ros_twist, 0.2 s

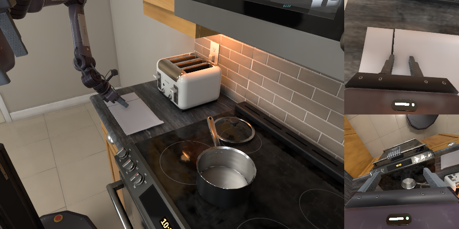R 439 -170 492, 12 7 -99, -50 87 0, 110. L 280 484 6, 44 44 -78, 71 -70 0, 37. Camera 798 -470 646, -23 80 -56, 96 27 0

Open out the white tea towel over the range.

right_twist: {linear: {x: 0.001, y: 0.002, z: 0.000}, angular: {x: 0.00, y: 0.00, z: 0.00}}
right_gripper: {position: 0.110}
left_twist: {linear: {x: -0.001, y: 0.001, z: 0.000}, angular: {x: 0.08, y: -0.07, z: 0.01}}
left_gripper: {position: 0.027}
